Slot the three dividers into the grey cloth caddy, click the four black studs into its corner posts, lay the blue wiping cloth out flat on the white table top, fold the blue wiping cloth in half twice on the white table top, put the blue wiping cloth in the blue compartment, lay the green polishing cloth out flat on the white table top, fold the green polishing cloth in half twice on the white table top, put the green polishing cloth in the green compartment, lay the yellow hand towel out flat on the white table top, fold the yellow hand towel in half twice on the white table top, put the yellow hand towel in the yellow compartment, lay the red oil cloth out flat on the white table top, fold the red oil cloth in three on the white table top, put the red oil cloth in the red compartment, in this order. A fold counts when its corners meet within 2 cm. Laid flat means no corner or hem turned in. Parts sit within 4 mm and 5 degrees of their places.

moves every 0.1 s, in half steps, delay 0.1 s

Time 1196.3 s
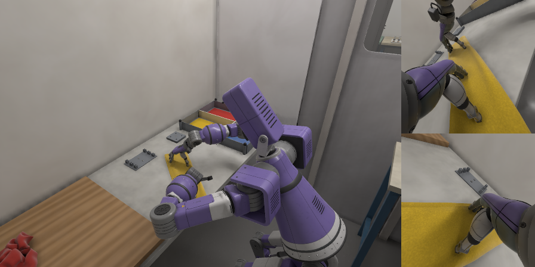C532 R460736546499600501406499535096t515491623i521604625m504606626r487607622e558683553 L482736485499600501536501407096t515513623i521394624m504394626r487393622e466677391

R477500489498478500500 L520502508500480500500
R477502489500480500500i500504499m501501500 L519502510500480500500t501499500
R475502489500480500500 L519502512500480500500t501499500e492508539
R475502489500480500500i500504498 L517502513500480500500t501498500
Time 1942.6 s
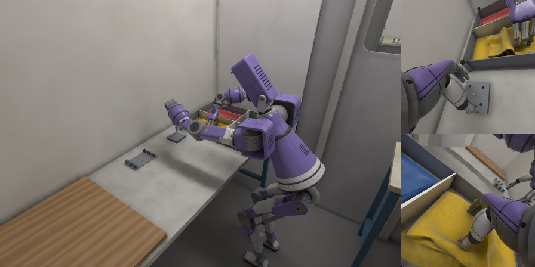C532 R518732646499600499443499418073t515503624i521591625m504591625r487592622e600672658 L454716620500599490499490401070t515496625i521411625m504411625r487410622e492677542

hold
Rt501500500
hold
R500504500
Rt501499500
hold
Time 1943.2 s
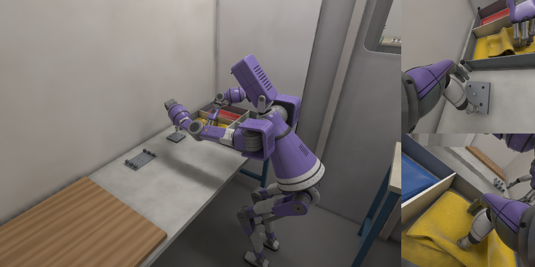C532 R518732646499600499443499418073t515503624i521591625m504591625r487592622e600672658 L453715620500599490499490401070t515496625i521411625m504411625r487410622e491677542

hold
R502504500
R505504497
R507502496
R505502497
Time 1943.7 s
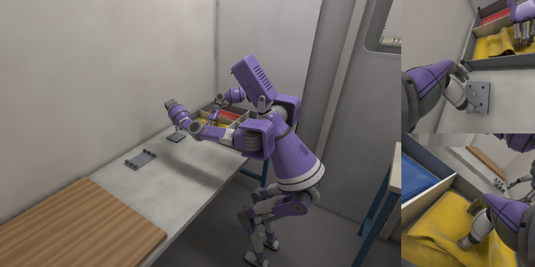C532 R519733645499600499443499418074t515503624i521591625m504591625r487592622e601672658 L453715620500599490499490401070t515496625i521411625m504411625r487410622e491677542

R505504497
R505504497
R505502497m501500501
R505502497
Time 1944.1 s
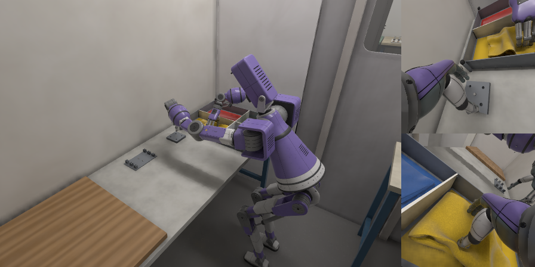C532 R519733645499600499443499418074t514503624i521591625m504591625r487592622e602672658 L453715620500599490499490401070t515496625i521411625m504411625r487410622e491677542

R505502497
R505502497
R505502497t502499501
R503502497
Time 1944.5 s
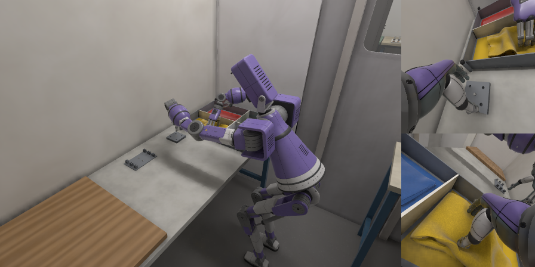C532 R520733644499600499443499418074t514502624i521591625m504591626r487592622e603672658 L453715620500599490499490401070t515496625i521411625m504411625r487410622e491677542

Rm500500499
Ri500499500r500498500
Rt501505500i500496500m500499499r500495500
Rt501511500i500494500m500497500
Rt501514500i500492500m500496500
